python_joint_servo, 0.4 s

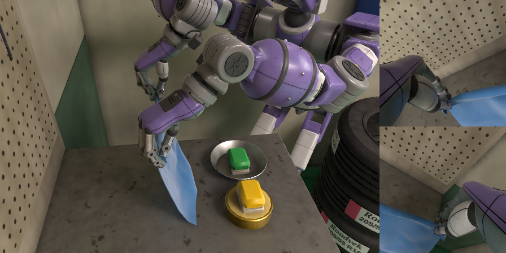R joints 152 25 -101 86 -98 105 -75, 584 -134 1069, -2 2 -100, 62 -78 -3, 0, tips 16 40 125, 22 51 126, 4 49 125, -12 47 122. L joints 128 9 -61 47 67 -70 4, 735 16 1069, 14 -3 -99, -85 50 -14, 0, tips 16 -37 126, 22 -50 125, 4 -49 125, -12 -47 122. Torso joints 329. Camera 1044 343 1484, -61 -49 -62, -62 78 0
right.servo_j([2.661, 0.435, -1.760, 1.494, -1.703, 1.841, -1.314])
right.gripper.move(0.000)
right.move_thumb(0.016, 0.040, 0.125)
right.move_index(0.022, 0.051, 0.126)
right.move_middle(0.004, 0.049, 0.125)
right.move_ring(-0.012, 0.047, 0.122)
left.servo_j([2.237, 0.165, -1.073, 0.825, 1.171, -1.220, 0.069])
left.gripper.move(0.000)
left.move_thumb(0.016, -0.037, 0.126)
left.move_index(0.022, -0.050, 0.125)
left.move_middle(0.004, -0.049, 0.125)
left.move_ring(-0.012, -0.047, 0.122)
torso.move(0.329)

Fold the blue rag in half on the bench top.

right.servo_j([2.529, 0.499, -1.831, 1.416, -1.835, 1.675, -1.399])
right.move_thumb(0.017, 0.061, 0.117)
right.move_index(0.020, 0.038, 0.121)
right.move_middle(0.004, 0.045, 0.123)
left.servo_j([2.024, 0.150, -1.114, 0.921, 0.900, -0.783, 0.222])
left.move_thumb(0.016, -0.061, 0.117)
left.move_index(0.020, -0.039, 0.121)
left.move_middle(0.004, -0.045, 0.123)
left.move_ring(-0.012, -0.048, 0.122)
